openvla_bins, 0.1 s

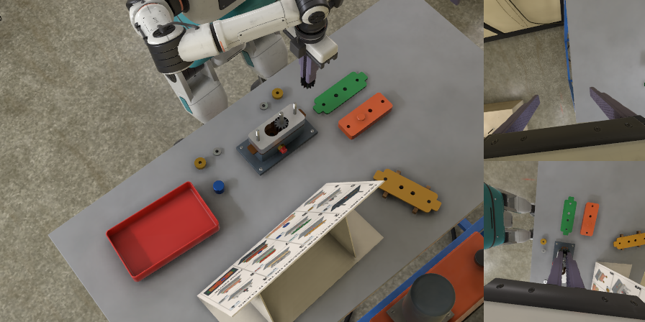R 154 -202 1684, 5 43 90, 62 69 -37, 9. L 595 -454 1854, 6 43 90, -76 61 -24, 128. Base. Camera 2562, -6 -43 -90

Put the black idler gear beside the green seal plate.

139 121 132 128 128 128 0 128 128 128 128 128 128 255 128 128 128
